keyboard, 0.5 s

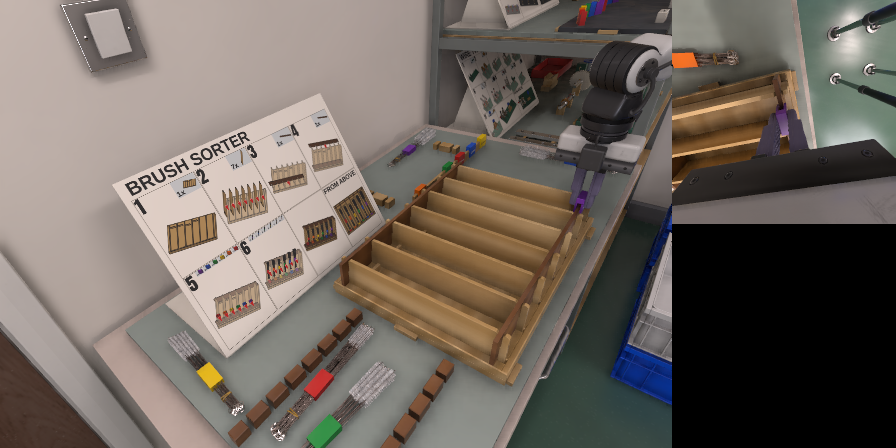R 399 407 588, 0 100 0, 75 0 -66, 12. Base. Camera 1308, -6 58 81, 99 10 0

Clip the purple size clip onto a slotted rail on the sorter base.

> f12 x12
